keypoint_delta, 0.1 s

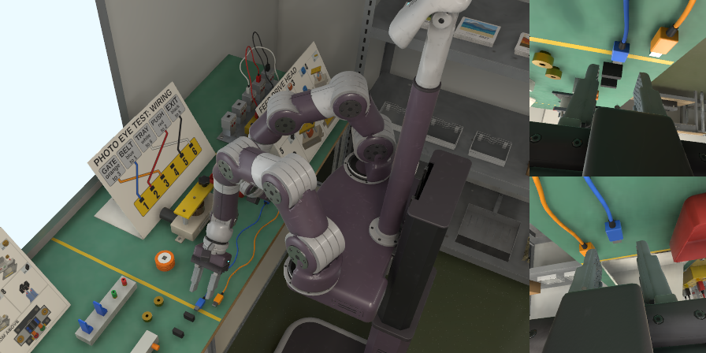R 20 1403 1230, 26 82 51, -89 -1 46, 40. L -155 1403 874, -28 79 -55, 89 -1 -46, 40. Base. Camera 1456, 1 73 68, 100 -1 0

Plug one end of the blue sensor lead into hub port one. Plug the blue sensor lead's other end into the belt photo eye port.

R501509502494499503509500496 L499512498492499503507500496 B500500500
